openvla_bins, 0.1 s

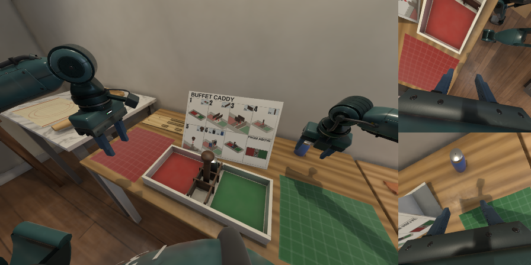R 420 69 503, 17 59 79, 80 38 -46, 70. L -235 34 381, 0 79 61, -20 60 -77, 51. Base. Camera 500, 0 -79 -61

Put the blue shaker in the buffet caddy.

140 123 138 136 124 118 162 128 128 128 128 128 128 118 128 128 128
